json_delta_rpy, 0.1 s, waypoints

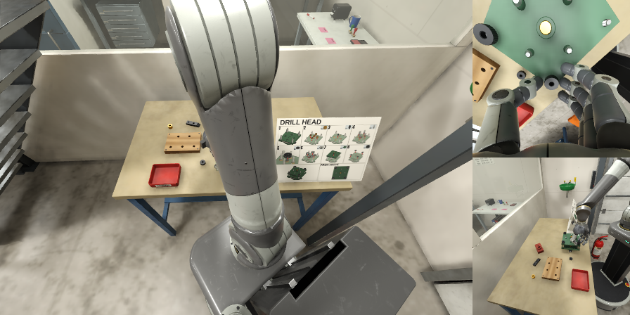R 424 -101 124, 0 0 -100, -100 -6 0, 30, tips 0 -27 176, 30 25 178, 0 25 178, -30 26 178. Base. Head -36 55. Camera -1 114 795, 46 -34 -82, -59 -81 0

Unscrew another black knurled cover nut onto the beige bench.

{"arm": {"position": {"x": -0.5, "y": 0.5, "z": 0.0}, "rotation": {"roll": 0.0, "pitch": 0.0, "yaw": -25.0}, "grip": 0.13, "thumb": {"thumb_x": 0.0, "thumb_y": 3.9, "thumb_z": 0.9}, "index": {"index_x": 0.0, "index_y": -4.7, "index_z": 0.0}, "middle": {"middle_x": 0.0, "middle_y": -5.4, "middle_z": 0.0}, "ring": {"ring_x": 0.0, "ring_y": -3.9, "ring_z": 0.8}}, "base": {"forward": 0.2, "left": 0.0, "turn_left": -0.1}, "head": {"pan": 0.3, "tilt": 0.0}}
